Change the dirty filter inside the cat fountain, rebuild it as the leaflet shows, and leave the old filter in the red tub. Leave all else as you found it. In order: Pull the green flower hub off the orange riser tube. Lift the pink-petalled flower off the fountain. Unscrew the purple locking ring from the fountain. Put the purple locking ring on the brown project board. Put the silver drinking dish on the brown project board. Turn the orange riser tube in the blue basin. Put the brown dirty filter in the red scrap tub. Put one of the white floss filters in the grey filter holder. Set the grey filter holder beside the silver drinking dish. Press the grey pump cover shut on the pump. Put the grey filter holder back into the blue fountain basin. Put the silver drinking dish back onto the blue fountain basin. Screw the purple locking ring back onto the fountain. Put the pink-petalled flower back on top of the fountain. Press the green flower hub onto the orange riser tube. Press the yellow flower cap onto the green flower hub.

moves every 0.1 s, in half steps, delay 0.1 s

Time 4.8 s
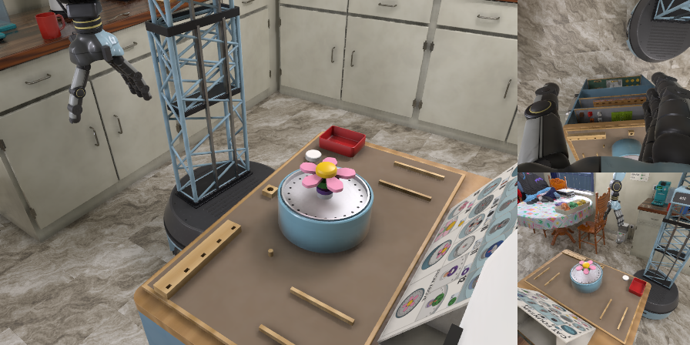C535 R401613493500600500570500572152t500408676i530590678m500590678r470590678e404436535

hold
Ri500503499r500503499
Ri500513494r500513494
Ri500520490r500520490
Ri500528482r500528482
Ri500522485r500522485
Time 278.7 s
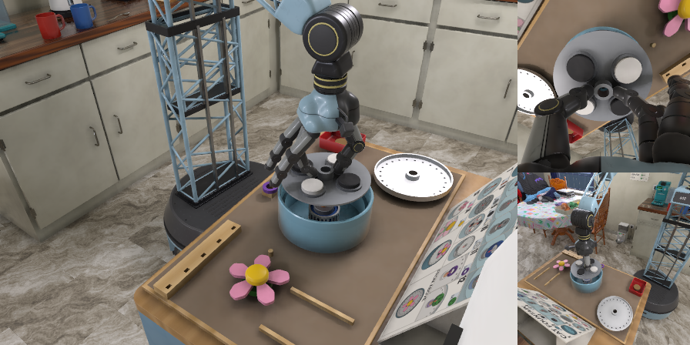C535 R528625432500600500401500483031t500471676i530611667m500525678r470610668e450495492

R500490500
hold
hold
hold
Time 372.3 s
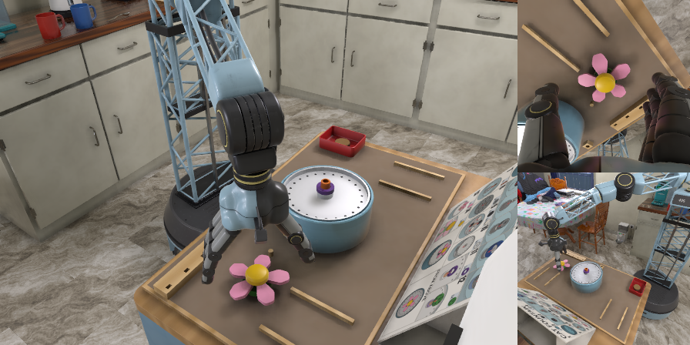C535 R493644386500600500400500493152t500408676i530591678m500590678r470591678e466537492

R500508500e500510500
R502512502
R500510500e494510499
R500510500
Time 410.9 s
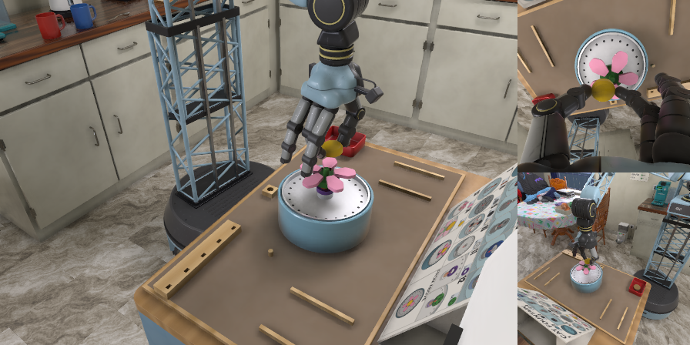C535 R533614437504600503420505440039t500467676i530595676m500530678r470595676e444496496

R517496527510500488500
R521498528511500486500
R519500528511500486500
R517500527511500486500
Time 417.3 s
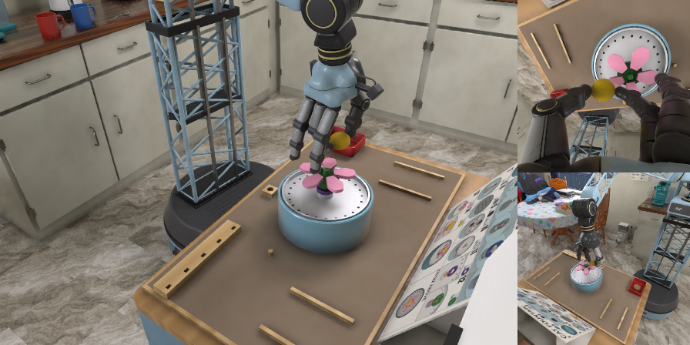C535 R535614440510599508420513441039t500467676i530595676m500530678r470595676e442498495

R483506473492500513500
R479510472490500512500
R482510475490500512500
R485510479490500512500
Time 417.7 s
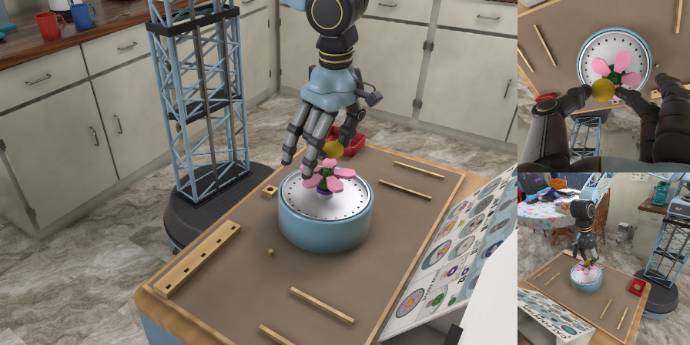C535 R531616434501600502420502440039t500467676i530595676m500530678r470595676e446497495

R490512486492500511500
R492514490
R495518493
R497520495
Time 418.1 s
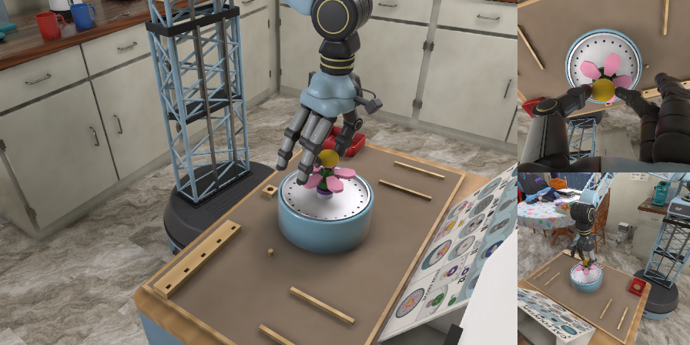C535 R529619432497600499420497441039t500467676i530595676m500530678r470595676e449497494

R498520498
R500512500498500502500
hold
hold
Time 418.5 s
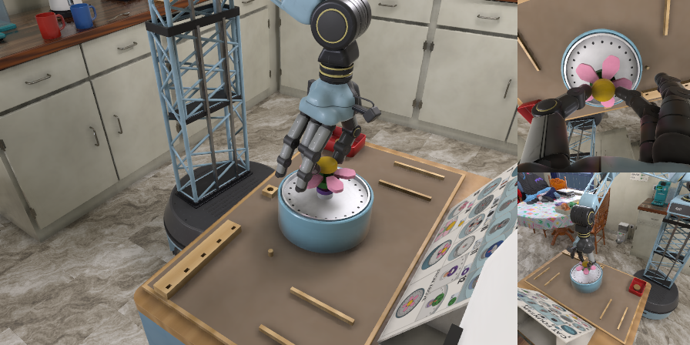C535 R529621431496600498420496440039t500467676i530595676m500530678r470595676e450498494

hold
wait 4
R500502500
hold
R500504500
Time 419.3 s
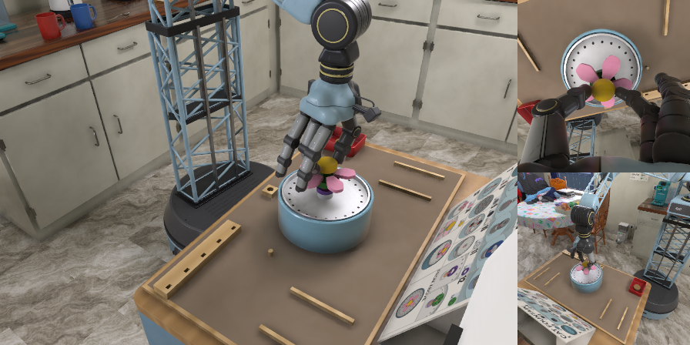C535 R529622431496600498420496441039t500467676i530595676m500530678r470595676e450499494

hold
R500504500
hold
R500504502
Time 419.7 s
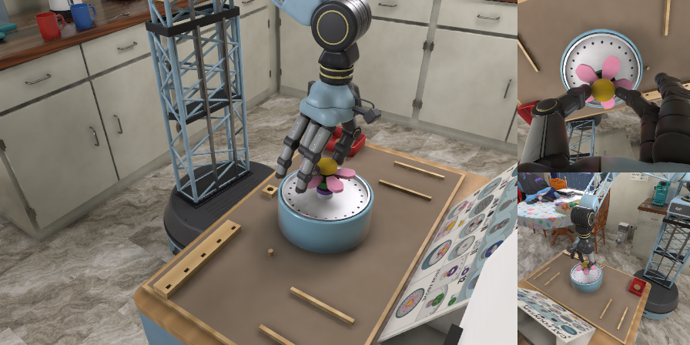C535 R529622431496600498420496441039t500467676i530595676m500530678r470595676e450499494

hold
R500504500
R500504500
R500504500
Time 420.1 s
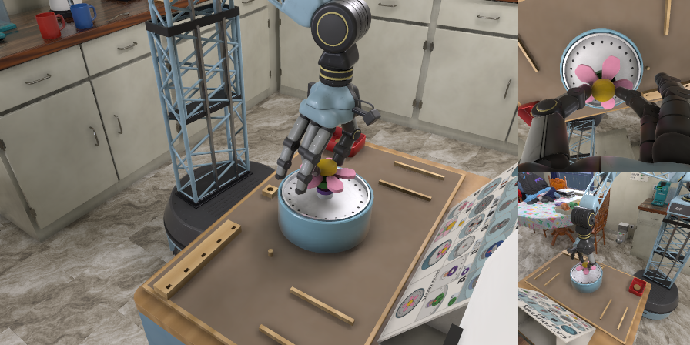C535 R529623431496600498420496441039t500467676i530595676m500530678r470595676e450500494

R500502500
R500502500
hold
hold
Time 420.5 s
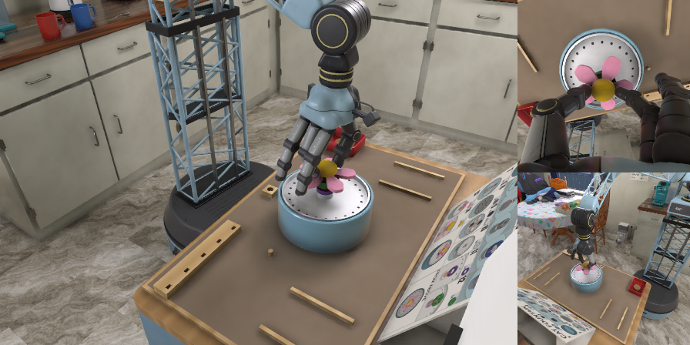C535 R529624431496600498420496441039t500467676i530595676m500530678r470595676e450500494

R500502502
hold
R500502500
R500500500
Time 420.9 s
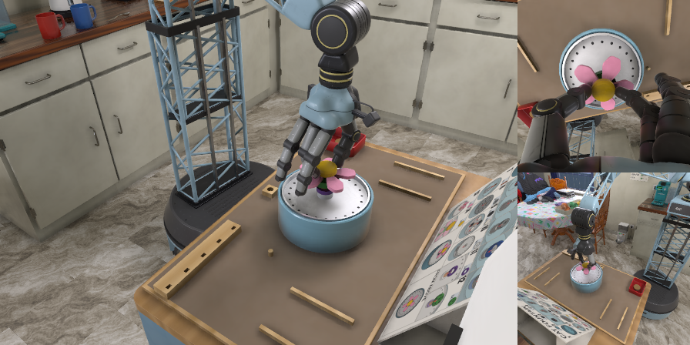C535 R529624431496600498420496441039t500467676i530595676m500530678r470595676e450500494

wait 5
Rt500504499m500493498
Rt500501500m500498500
Rt500499500m500501500
hold
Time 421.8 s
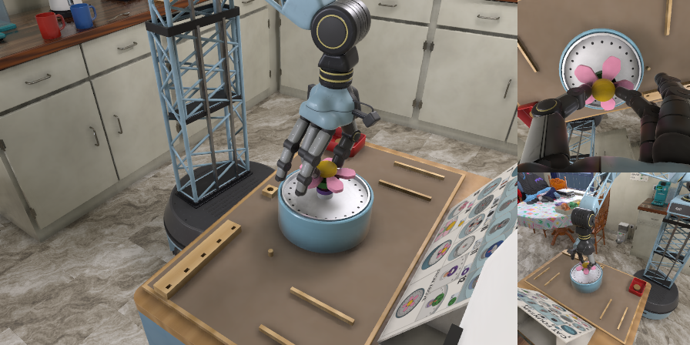C535 R529624431496600498420496441040t500467676i530595676m500530678r470595676e450500494

Rt500499500m500501500
Rt500499500m500501500
Rt500496500m500504500
Rt500495500m500505500
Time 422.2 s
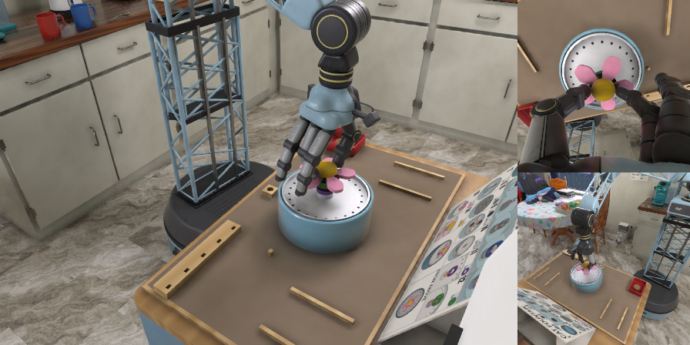C535 R529624431496600498420496441043t500466676i530595676m500532678r470595676e450500494

Rt500497500
Rm500501500
Ri500512494m500501500r500512493
Ri500517491r500517491
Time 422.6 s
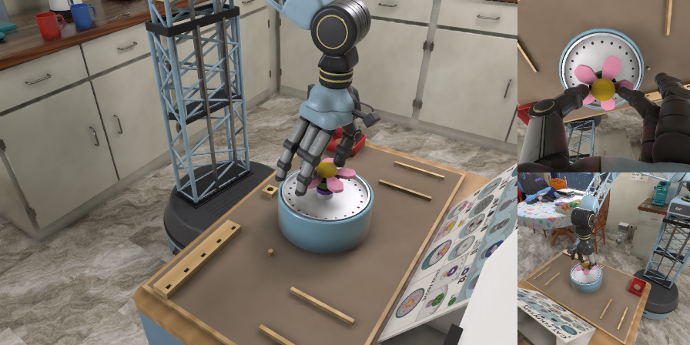C535 R529624431496600498420496441051t500462676i530595676m500536678r470595676e450500494

Ri500520488r500517490
Ri500516489r500516489
Ri500514490r500512490
R502498500r500513489
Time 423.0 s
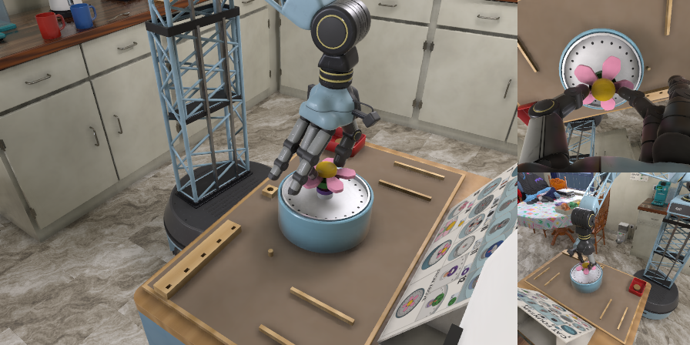C535 R529624431496600498420496441051t500462676i530616664m500536678r470614666e450500494

R502494500i500506495
R500488500r500505496
R500484500r500505496
R500484502
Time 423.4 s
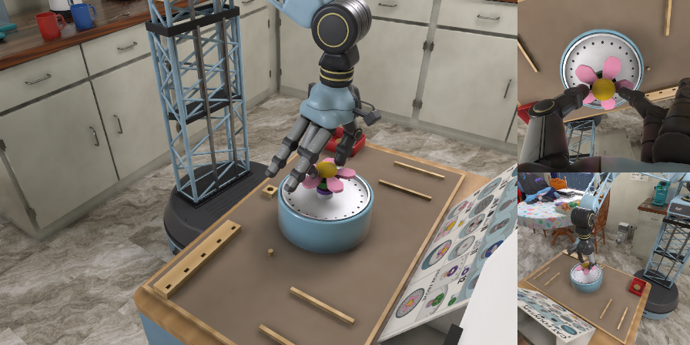C535 R529622431496600498420496441051t500462676i530624658m500536678r470622659e450499494

R502484502r500502498
R504482503500502500500
R508482503
R511486508
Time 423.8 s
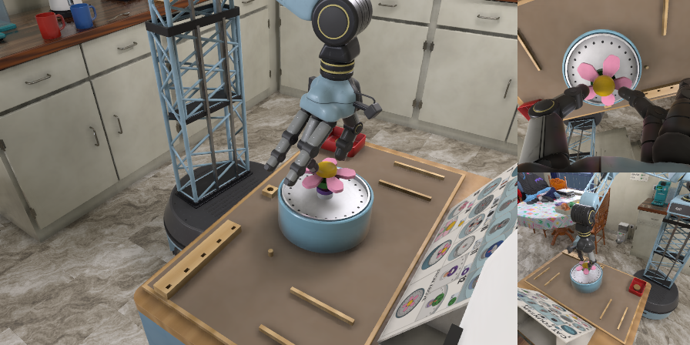C535 R530619432496600498419496441051t500462676i530624657m500536678r470623659e450496494

R514494511
R514498511
R514500511r500503497
R514500511
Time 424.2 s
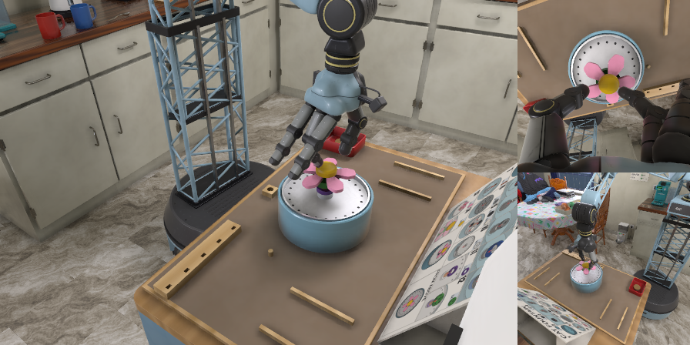C535 R532618434496600498419496441051t500462676i530624657m500536678r470623659e451496495

R516500513
R516500513
R514500511
R511500508
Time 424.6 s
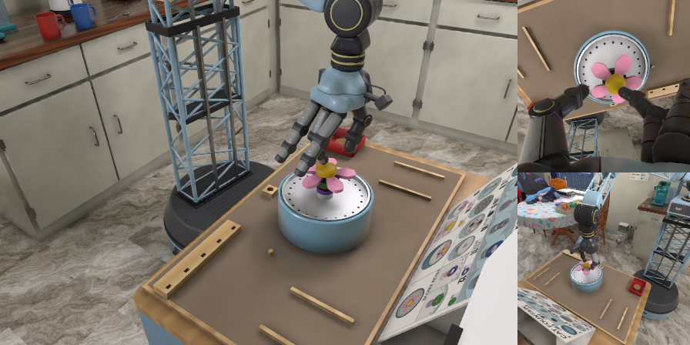C535 R535618436496600498419495441051t500462676i530624657m500536678r470622659e453495494

hold
R502500502
R500500500
hold
hold
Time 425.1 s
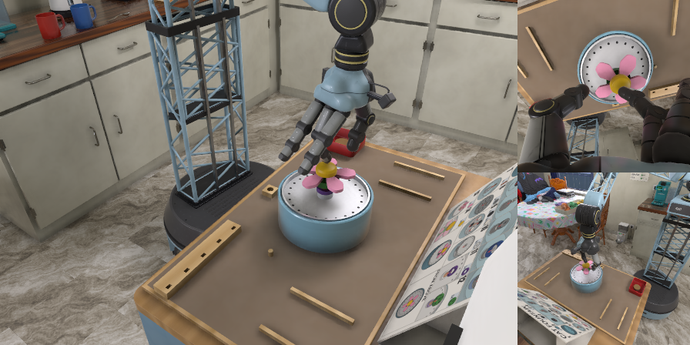C535 R536618437496600498419496441051t500462676i530624657m500536678r470622659e453495494

hold
R500500500
R500502500
R502504500
R502506500
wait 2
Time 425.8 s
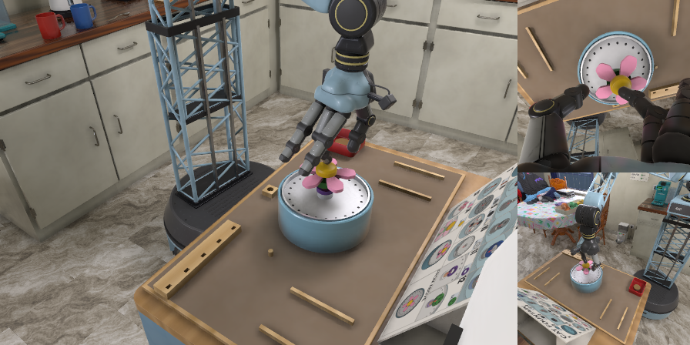C535 R537619437496600498419496441051t500462676i530624657m500536678r470622659e454496494

R500500500
R500502500
hold
R500502502
R500504502
hold
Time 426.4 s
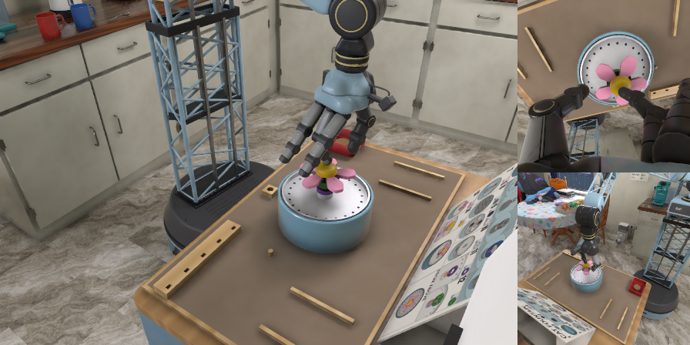C535 R537619437496600498419495441051t500462676i530624657m500536678r470622659e454496494

R500504500m500499500
R500506500
hold
R500500500500500500500
hold
Rm500500501
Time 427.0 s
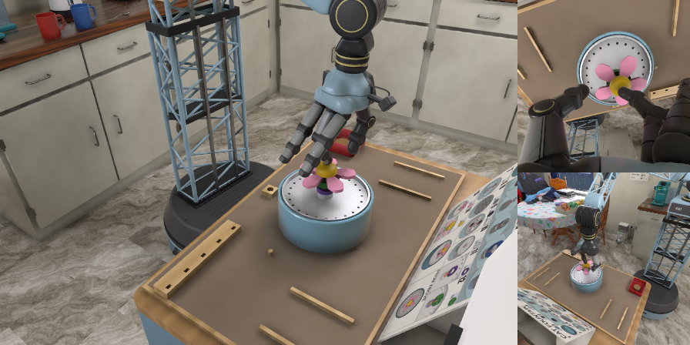C535 R537619437495600497419495441050t500462676i530624657m500536678r470622659e454496494

hold
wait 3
R500504502m500501500
hold
R500506500
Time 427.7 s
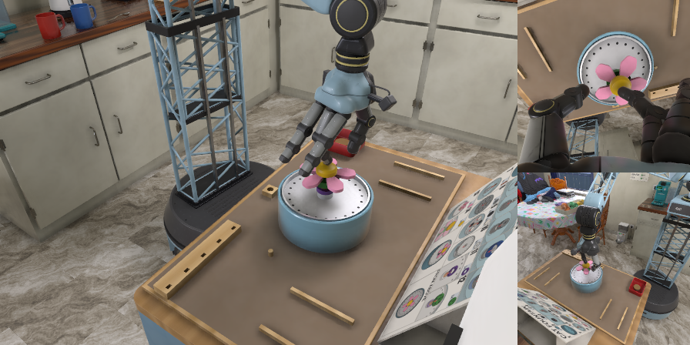C535 R537619437496600497419495441051t500462676i530624657m500536678r470622659e454496494

R500508500502500498500
hold
hold
hold
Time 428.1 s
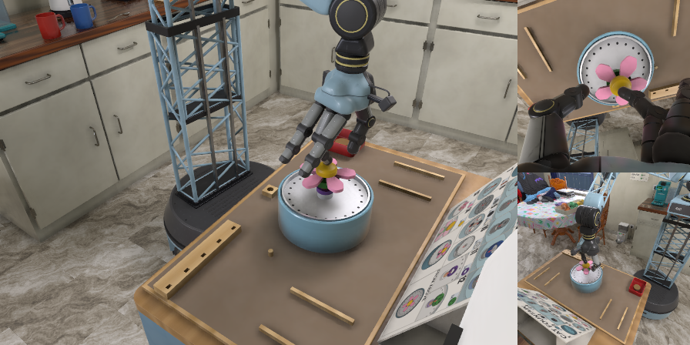C535 R537619437496600498419495441050t500462676i530624657m500536677r470622659e454496494

R500508502
hold
hold
R500508500
hold
Rm500502502
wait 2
R500510502
R500512502
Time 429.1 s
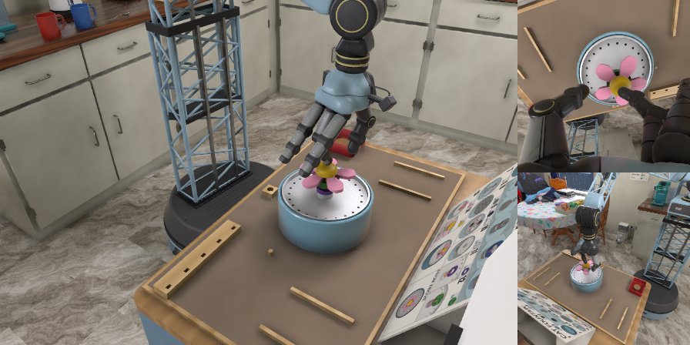C535 R537619437495600497419495441050t500462676i530624657m500536678r470622659e454496494

hold
R500512500
R500514500
hold
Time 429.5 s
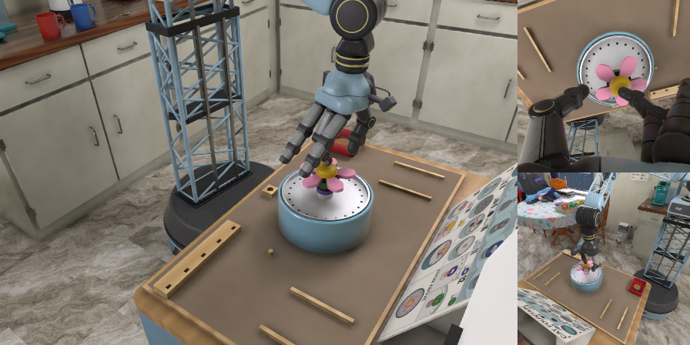C535 R537619436495600497419494441050t500462676i530624657m500536678r470622659e455496494

hold
R500514502
hold
Rm500503502
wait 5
R500498500502500498500
R500492502
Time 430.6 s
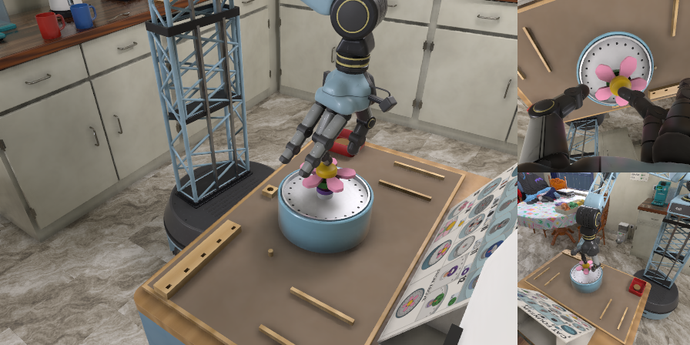C535 R537619437495600497419494441051t500462676i530624657m500536679r470622659e455496494

R500482500m500503501
R498470502t500498500m500500499
R498462500t500496500m500501499
R500460502t500498500m500499499
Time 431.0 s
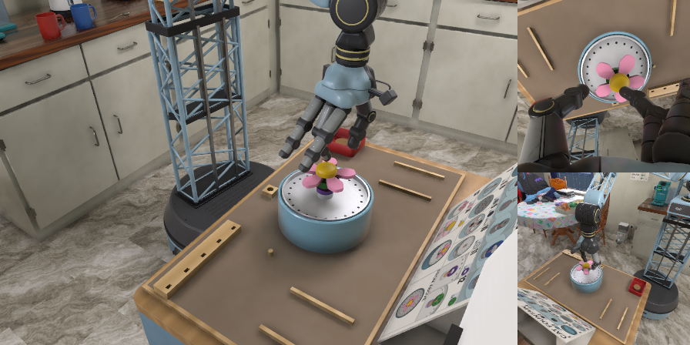C535 R536614437496600498419495441054t500461676i530624657m500538679r470622659e453493495

R497456504t500496500m500502499
R495454507t500498500m500501499
R490456508t500495500m500504500
R490458510500500498500t500498500m500501500
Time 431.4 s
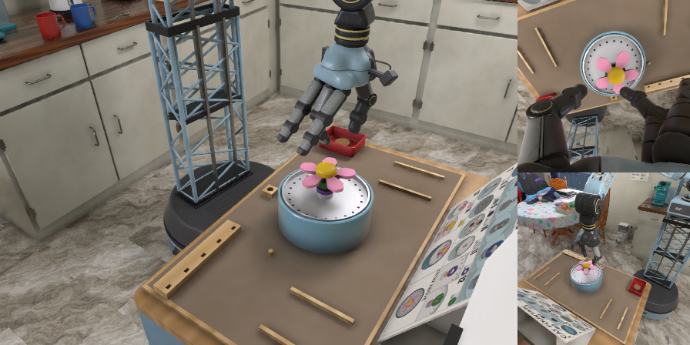C535 R535605438496600498419495441059t500458676i530624657m500540678r470622659e451487497

R488458510t500496500m500504500
R485456514498500498500t500499500m500502500
R485458518499498496500t500495500m500505500
R482458519t500498500m500501500
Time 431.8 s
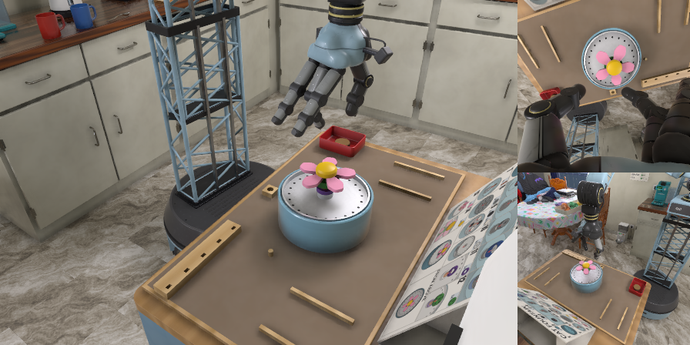C535 R533597441498600497419496441065t500455676i530624657m500543678r470622659e446480500

R480460521501500496500t500495500m500504500
R478460522501500496500t500498500m500501500
R477462524t500495500m500505500
R475462526498500498500t500499500m500501500
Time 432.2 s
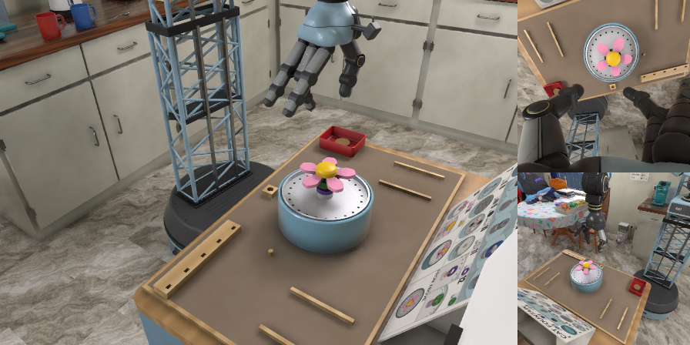C535 R528588445501600496420498441071t500452676i530624657m500546678r470622659e439473505

R475466528499500496500t500496500m500505500
R472468530t500499500m500501500
R470470529501500496500t500495500m500505500
R472472530t500498500m500501500
